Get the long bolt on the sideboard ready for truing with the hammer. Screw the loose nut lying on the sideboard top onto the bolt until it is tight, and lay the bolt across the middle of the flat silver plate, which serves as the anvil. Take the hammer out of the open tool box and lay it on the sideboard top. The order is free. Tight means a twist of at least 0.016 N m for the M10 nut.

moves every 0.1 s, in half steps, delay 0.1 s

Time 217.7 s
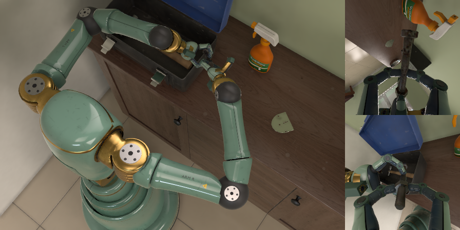C569 R515768391476552582580559486013t500487584i500511584e525761294 L515773395581558488553438557003t500509584i500495584e424762425

hold
hold
hold
hold
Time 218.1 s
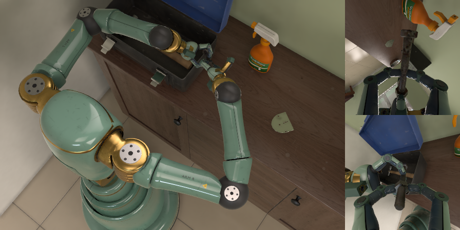C569 R515768391476552582580559486013t500487584i500511584e525761294 L515773395581558488553438557003t500509584i500495584e424762425

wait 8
R497498499499502503500
R497498499497506508500
R496498500496510515500
R496498500495510518500
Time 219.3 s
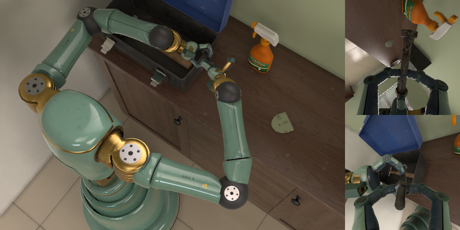C569 R515768391476552582578561484013t500487584i500511584e525761294 L515773395581558488553438557003t500509584i500495584e424762425

R497498499494510516500
R497498499496512515500
R496498500502496495500
hold
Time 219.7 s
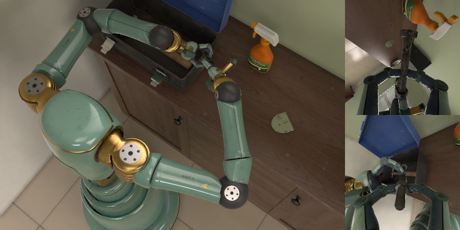C569 R515768391476552582568569476013t500487584i500511584e525761294 L515773395581558488553438557003t500509584i500495584e424762425

hold
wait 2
Rt500503499i500495498
Rt500500501i500499500
Rt500498500i500502500
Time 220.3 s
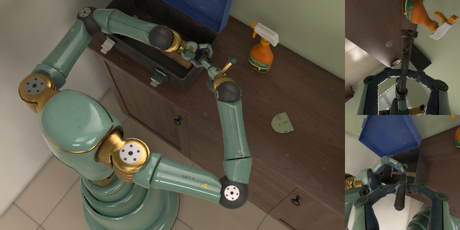C569 R515768391475552582572566479013t500487584i500511584e525761294 L515773395581558488553438557003t500509584i500495584e424762425

Rt500497500i500502500
Rt500498499
hold
Lt500487489i500522480
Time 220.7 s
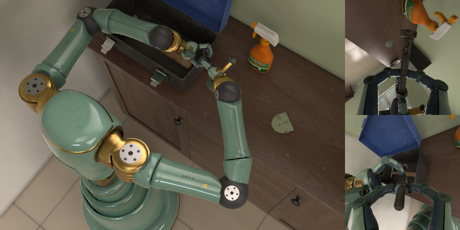C569 R515768391476552582572566479019t500484584i500513584e525761294 L515773395581558488553438557002t500508583i500495585e424762425

hold
Ri500500499
hold
hold
Rt500493501i500508501 Lt500487490i500522478
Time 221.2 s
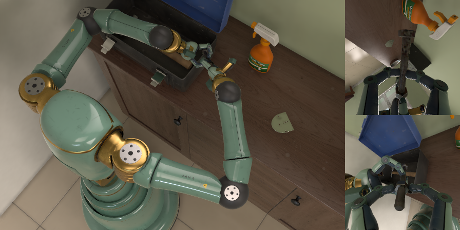C569 R515768391475552582572566479019t500484584i500514584e525761294 L515773395581558488553438557002t500508582i500495585e424762425

Ri500509501
hold
hold
hold
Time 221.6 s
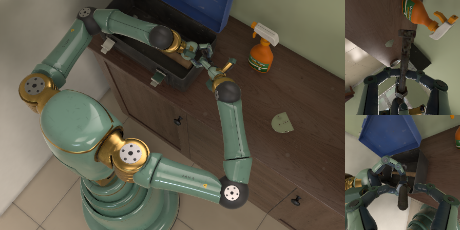C569 R515768391475552582572566479034t500477585i500522585e525761294 L515773395581558488553438557002t500508583i500495585e424762425

hold
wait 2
R497498499503496492500
R497498499508488479500 Lt500487491i500522477
R497498499505484478500 L497498499502500499500
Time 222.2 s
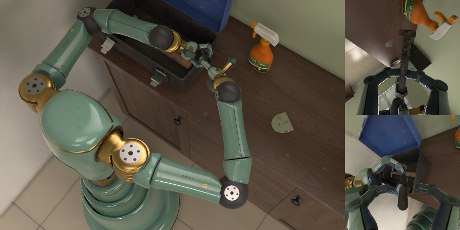C569 R515768391476552582574565481035t500477585i500523585e525761294 L515773395581558488553438557002t500508583i500495585e424762425

R496498500499488489500 L497498499506502499500
R496498500495492498500 L497498499513506499500
R496500497489492501500 L497496499519512498500
R496500497485490501500 L496496497523514498500
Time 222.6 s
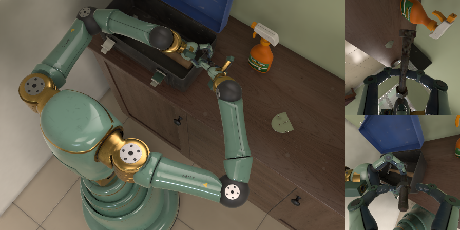C569 R515768391473554580581557488035t500477585i500523585e526762295 L515773395581558489554435553003t500508583i500495585e424762425

R496498497483488501500 L495498498527514496500
R496498497481488502500 L496498500528516498500
R496500497481488502500 L497498499528516498500
R496500497484488503500 L496498497529516495500
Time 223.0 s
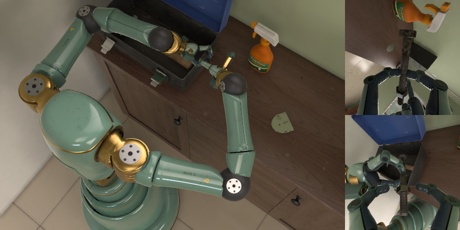C569 R515769390466563570581557488035t500477585i500523585e527761300 L515773395581558491558425533003t500508583i500495585e424759425

R496500497484488503500 L496498497529514495500t500487491i500522476
R496500497483488501500 L497498499528514498500
R496500497483488501500 L497498499526514499500
R496500497486490502500 L496498500521512497500
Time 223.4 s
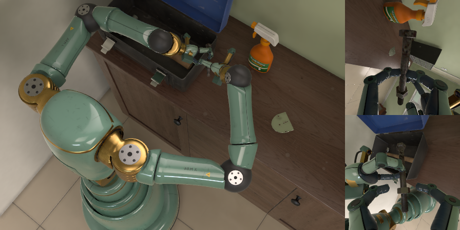C569 R514769389459571558581557488035t500477585i500523585e528761305 L515773395581558495558419509003t500508583i500495585e424757425

R496498500492494502500 L495496498514508498500
R496498500496496500500 L496498497508504498500
hold
L497498499
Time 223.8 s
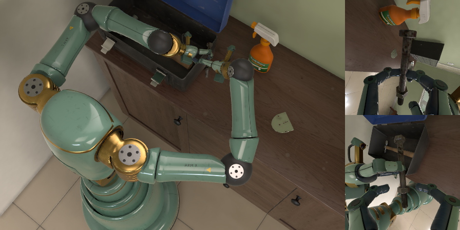C569 R514770389455574550581557488035t500477585i500523585e528760309 L515773395582557496557418496003t500508583i500495585e424756425

hold
hold
R496502500
R495504503
R492508506500498500500
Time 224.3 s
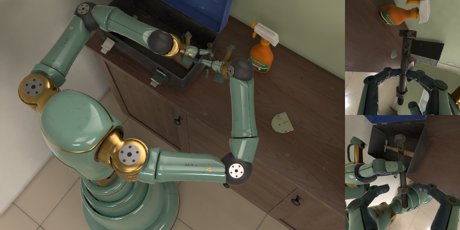C569 R514770389455574549581557489035t500477585i500523585e528760309 L515773395582557496557418496003t500508583i500495585e424756425

R490512507502498499500 Lt500487492i500521475
R490510507502498499500
R493506503
hold
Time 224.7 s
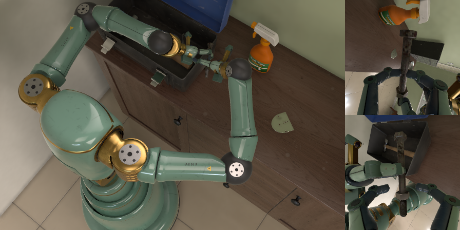C569 R513772391454574549582557490035t500477585i500523585e528761310 L515773395582557496557418496003t500509584i500495584e424756425

Lt500486490i500521477
Rt500506499i500495500
hold
Rt500505500i500495500
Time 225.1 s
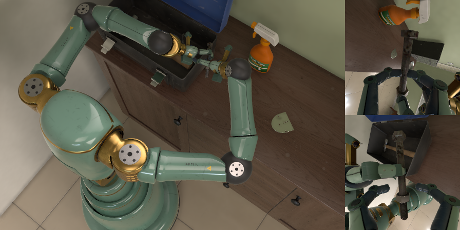C569 R513773391454574549582557490033t500478585i500522585e528761310 L515773395582557496557418496003t500509584i500496584e424756425

Ri500495500
Ri500495500
Rt500501500i500495500
Rt500503500i500495500
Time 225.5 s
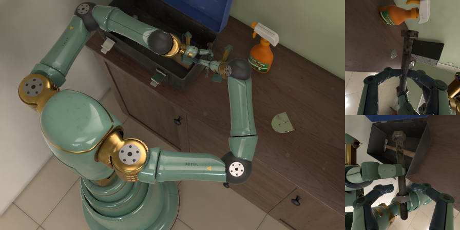C569 R513773391454574549582557490022t500483585i500516585e528761310 L515773395582557496557418496003t500509584i500496584e424756425

Rt500504500i500495500
Rt500504500i500495500
Rt500503500i500495500
Rt500503500i500495500 Li500521478
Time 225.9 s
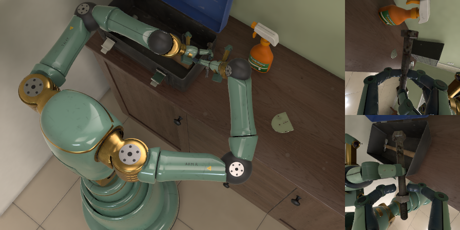C569 R513773391454574549582557490012t500487585i500510585e528761310 L515773395582557496557418496003t500509584i500496584e424756425

Rt500504500i500495500
Rt500504500i500500499
Rt500502498i500495497
Rt500507494i500486490
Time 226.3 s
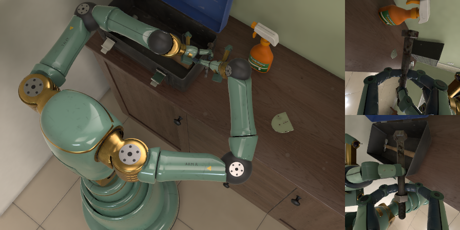C569 R513773391454574549582557490006t500490585i500507586e528761310 L515773395582557496557418496003t500509584i500496584e424756425

Rt500512489i500479481
Rt500514488i500479479
R496498500i500478480
Rt500514490
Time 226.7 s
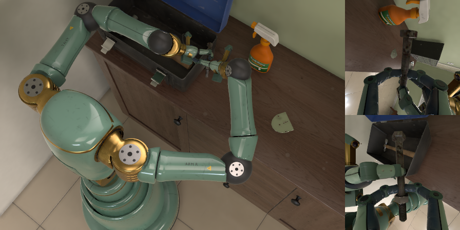C569 R513773391454574549582557490003t500491583i500506584e528761310 L515773395582557496557418496003t500509584i500496584e424756425

Rt500513491
Ri500478479
Lt500486489i500520480
hold
Lt500489492i500517486
Lt500496498i500507496
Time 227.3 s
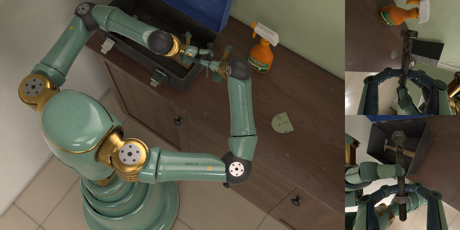C569 R513773391454574549582557490003t500492583i500505585e528761310 L515773395582557496557418496003t500509584i500496584e424756425

Lt500501500i500499500
Lt500503500i500497500
Lt500505500i500496500
Lt500516500i500481500
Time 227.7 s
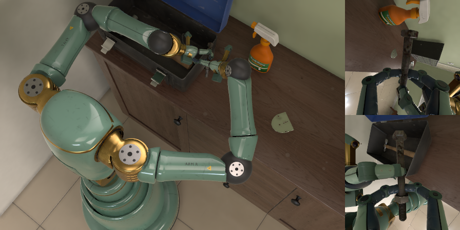C569 R513773391454574549582557490003t500492583i500505585e528761310 L515773395582557496557418496007t500512585i500494584e424756425

Lt500514500
Lt500506499i500488500
hold
hold
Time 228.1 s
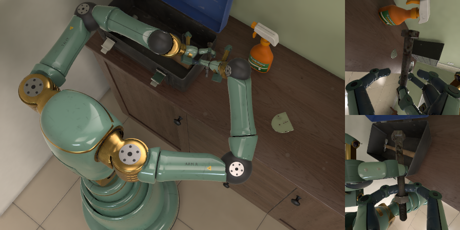C569 R512773391454574549582557490003t500492583i500505585e528761310 L515773395582557496557418496037t500525585i500478585e424756425

Lt500499500
hold
hold
L496498500
Ri500478478 L493496499
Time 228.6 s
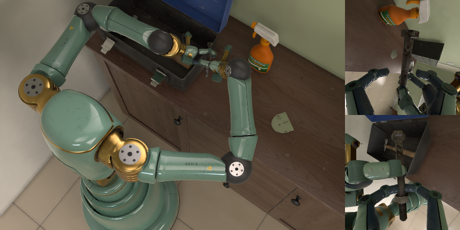C569 R513773391454574549582557490003t500492583i500505585e528761310 L515773395582557496557418496035t500523584i500477585e424756425

L487492500
L477486502
L465478505503504501500
L457476507504508500500t500506500i500494501
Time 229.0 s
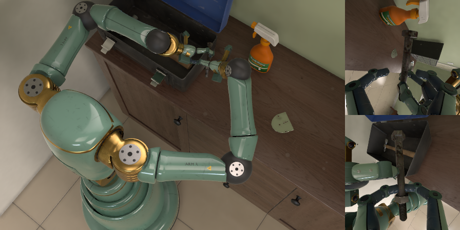C569 R513773391454574549582557490003t500492583i500505585e528761310 L513771395582557496557418496035t500523584i500477585e422755426

R499498498 L454480515507512501500
R500500496500502500500 L456488523511518504500e454486515
R509506491498508496500 L459496530515524504500
R517514485495514494500 L463504533519530502500
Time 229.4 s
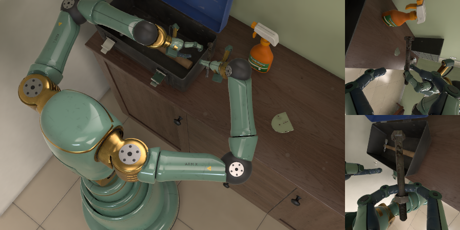C569 R513773391455574550582557490003t500492583i500505585e528761309 L504768399580559492558419486046t500529584i500472586e413752429

R527522476492520493500 L464508537520532504500
R537530470490526489500t500513491i500479477 L465508539520532504500
R544534466490530487500 L465508539520532504500
R547536464490532487500 L465508539521534503500
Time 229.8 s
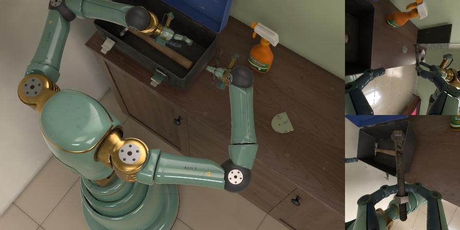C569 R520778386467579551582551475003t500492583i500505584e527761303 L497769406576563482554425462047t500529584i500472586e404754431

R549536464489532485500 L464508537521534503500
R547536464487532486500 L464510537520532504500
R547538464487534486500 L465508539520532504500
R547538464489534485500 L467508538522532505500
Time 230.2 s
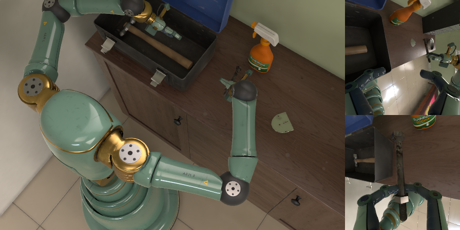C569 R531787378487586550578540451003t500492583i500505584e526762296 L489771415569568474543433439047t500529584i500472586e398756432

R547536464489532485500 L466508536522532505500
R549536464488532488500 L464508537520534504500
R549536464488534488500 L465508539520534504500
R547538464489534485500 L467508538520532504500
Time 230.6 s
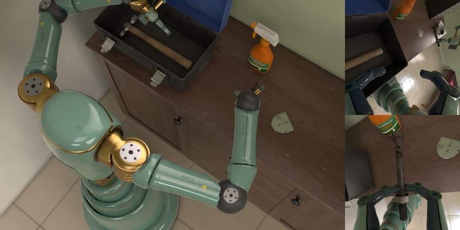C569 R543795371508590542566527430003t500492583i500505584e524762291 L482773423559575469528446421047t500529584i500472586e396758432

R547538469489532485500 L466508536520532504500
R547538473490530487500 L464508537521532503500
R547540482490526489500 L464508537521532503500
R545540492491524491500 L466508536520532504500
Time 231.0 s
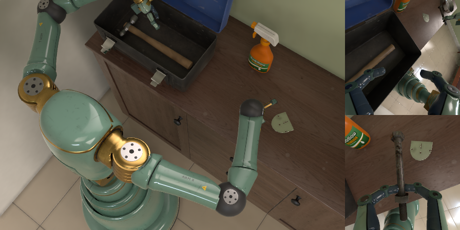C569 R554804364526592530548515414003t500492583i500505584e524763290 L475776431549581468508459409047t500529584i500472586e394758432

R544540499491520491500 L467508538520532504500
R545542506494518492500 L466508536520532504500
R544542510494516492500e512512543 L464508537520532506500
R543542511494516492500e511512548 L464508537521532503500
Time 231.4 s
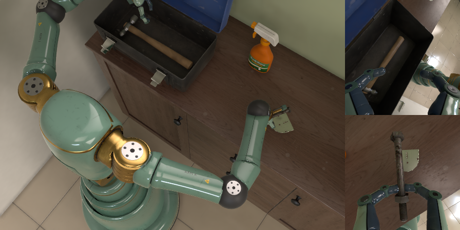C569 R565814363535591520535507406003t500492583i500505584e525767296 L468778440539587470487473405047t500529584i500472586e393758432

R537534509495516494500e508518545 L466510536521532503500e498494496
R530530508496512495500t500513492i500479476 L465516534520532504500e497494499
R520522504498508496500 L463532530520530504500
R512512503498506496500 L465550530518530505500
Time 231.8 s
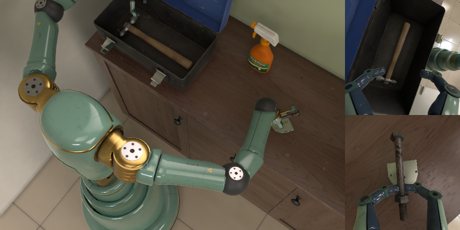C569 R574823365541590512524502403003t500491583i500505584e527770305 L461781448529592476464487408047t500529584i500472586e392757432

R505504502 L466566527517528503500
L468580522514522502500
L474586515512516501500
L481586511508512503500
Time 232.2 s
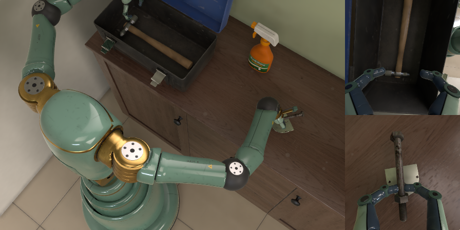C569 R576825366543590510522500402003t500491584i500505584e527771307 L454795454523596482446497416047t500529584i500472586e388762432

L487576506505508502500
L494562501
L497542499
L499526498
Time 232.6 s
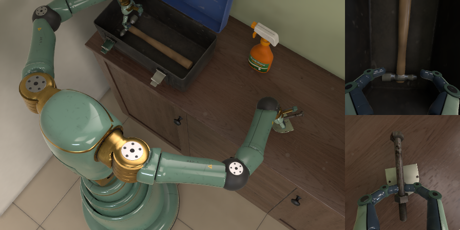C569 R576825366543590510522500402003t500491584i500505584e527771307 L451812456521597485441500419047t500529584i500472586e387769432

hold
L496502497
hold
hold
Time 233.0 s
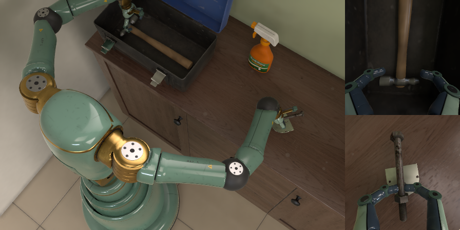C569 R576825366543590510522500402003t500491584i500505584e527771307 L451816456521597485441500419047t500529584i500472586e387771431

R496504497 L497508499
R496512497 L496518502
R496518495 L493532503
R496524495 L491542504
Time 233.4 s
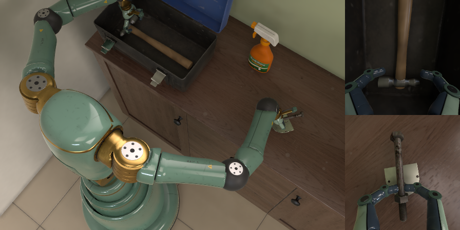C569 R576826366543590510522501402003t500491584i500505584e527772307 L451818456521597485441500419047t500529584i500472586e387772431

R496522495 L490542502
R496516497 L492538502
R498512496 L496532500
R499510498 L497526499
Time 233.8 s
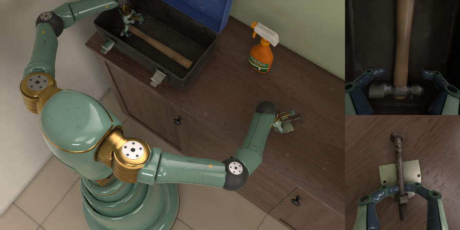C569 R575831365543590510522500402003t500491584i500505584e527773308 L450827457521597485441500419047t500529584i500472586e387775431

R497506499 L497518499
R497504499 L499512498
hold
Rt500510494i500482483
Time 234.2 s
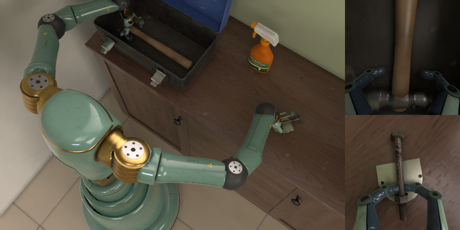C569 R575833365543590510522500402003t500491584i500505584e527774308 L449831457521597485441500419047t500529584i500472586e388777430

Rt500504498i500492495 L497498499
Rt500499500i500501500
Rt500497500i500503500
Rt500496499i500504499
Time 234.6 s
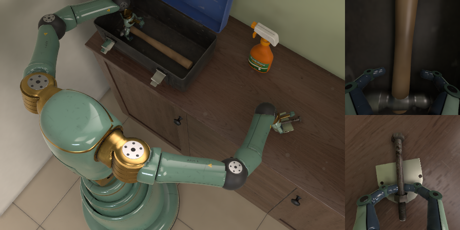C569 R575833365543590510522500402005t500490585i500506585e527774308 L450832457521597485441500419047t500529584i500472586e388777430

Rt500486499i500516499
Rt500488501i500514500
Rt500494501
Ri500504500
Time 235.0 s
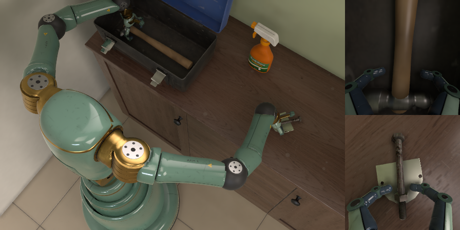C569 R575833365543590510522500402028t500478584i500517585e527774308 L449832457521597485441500419047t500529584i500472586e388777430

Rt500502500
Rt500501499
hold
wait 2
R495492498 Lt500492500i500504499
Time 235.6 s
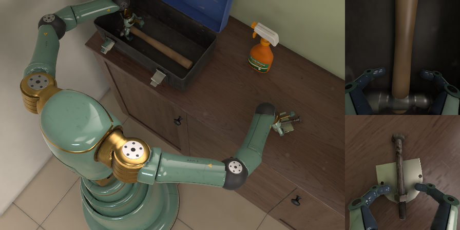C569 R575833365543590510522500402032t500478584i500521585e527774308 L449832457521597485441500419047t500529584i500472586e388777430

R492486497 L497498499500502500500
R491476495 Lt500494500i500504499
R488468493 Li500505500
R481458487 Li500505500
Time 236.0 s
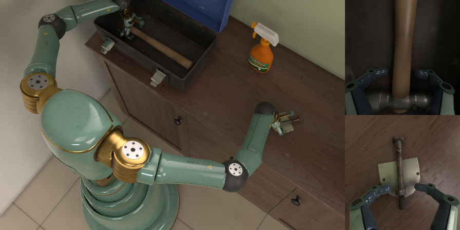C569 R574830364543590510522500402032t500478584i500521585e527773307 L449832458520597485441500420036t500522584i500476585e388777430

R476448476 Lt500501500i500505500
R471440463 Lt500504500i500505500
R470438450 Li500505500
R473440438 L499496498i500505500
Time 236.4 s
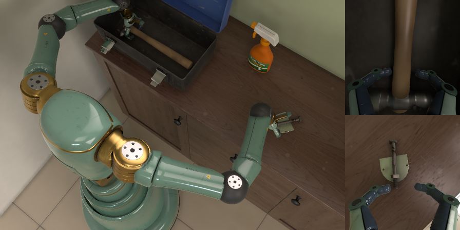C569 R569818358543590510522501402032t500478584i500521585e526769298 L449832458520597485440500420032t500524584i500481585e388777430

R479442428 L499490498i500505500
R487446420 L499482498t500495499i500504498
R493450415 L496474497t500488496i500513492
R497454413 L496462497t500487496i500513492
